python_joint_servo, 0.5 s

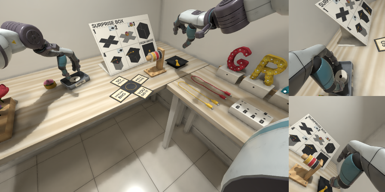R joints 52 134 -35 131 10 -30 109, 618 -579 233, 46 -30 -84, 86 -8 50, 40, tips 21 17 153, 21 99 155, 9 54 93. L joints 131 17 -98 69 -88 49 -171, 933 -106 73, 0 0 -100, -71 70 0, 60, tips 21 -18 153, 30 -98 155, 6 -98 154. Torso joints 280. Camera 242 -52 434, 57 -46 -69, -63 -78 0
right.servo_j([0.908, 2.341, -0.608, 2.286, 0.176, -0.516, 1.903])
right.gripper.move(0.040)
right.move_thumb(0.021, 0.017, 0.153)
right.move_index(0.021, 0.099, 0.155)
right.move_middle(0.009, 0.054, 0.093)
left.servo_j([2.295, 0.294, -1.718, 1.210, -1.543, 0.847, -2.978])
left.gripper.move(0.060)
left.move_thumb(0.021, -0.018, 0.153)
left.move_index(0.030, -0.098, 0.155)
left.move_middle(0.006, -0.098, 0.154)
torso.move(0.280)

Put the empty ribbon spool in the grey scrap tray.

right.move_middle(0.009, 0.055, 0.092)
left.servo_j([2.330, 0.303, -1.720, 1.241, -1.560, 0.871, -2.904])
left.gripper.move(0.078)
left.move_thumb(0.021, -0.007, 0.153)
left.move_index(0.030, -0.108, 0.155)
left.move_middle(0.006, -0.108, 0.154)
